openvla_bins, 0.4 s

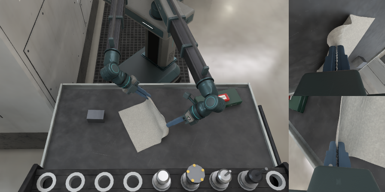R 16 1 1105, 69 44 58, -66 71 24, 2. L 116 130 1025, -68 42 61, -50 35 -79, 2. Camera 996, 0 -55 -83

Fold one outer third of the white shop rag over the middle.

140 130 145 130 111 147 1 137 136 144 125 158 117 0
